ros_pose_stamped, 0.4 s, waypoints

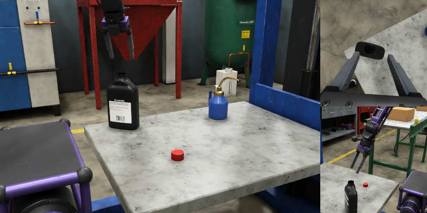R 524 335 282, 23 37 -90, 84 -54 -1, 62. Camera 223 -686 432, 38 87 -31, 92 -40 -1
pose: {position: {x: 0.5242, y: 0.3346, z: 0.2815}, orientation: {x: -0.854, y: -0.469, z: -0.196, w: 0.111}}
gripper: {position: 0.0620}

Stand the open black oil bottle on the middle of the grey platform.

pose: {position: {x: 0.5276, y: 0.3628, z: 0.2651}, orientation: {x: -0.854, y: -0.468, z: -0.199, w: 0.110}}
